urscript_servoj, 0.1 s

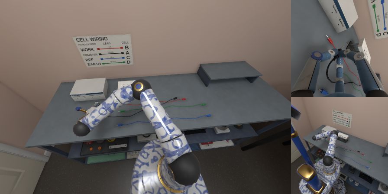R joints -17 70 70 106 57 -98 4, 466 408 115, 84 -2 -54, 26 -87 43, 5, tips 0 -12 146, 4 3 143, -12 8 146. Torso joints 587. Base. Camera 17 142 727, 64 -7 -77, -11 -99 0
servoj([-0.2997, 1.2142, 1.2211, 1.8477, 0.9904, -1.7033, 0.0723])
rq_move(246)
set_thumb([0.000, -0.012, 0.146])
set_index([0.004, 0.003, 0.143])
set_middle([-0.012, 0.008, 0.146])
set_torso([0.587])
set_base([0.000, 0.000, 0.0000])

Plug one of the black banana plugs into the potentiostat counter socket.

servoj([-0.2997, 1.2147, 1.2208, 1.8462, 0.9906, -1.7027, 0.0715])
rq_move(255)
set_thumb([-0.001, 0.000, 0.140])
set_middle([-0.001, -0.007, 0.137])
set_base([-0.010, 0.030, 0.0002])
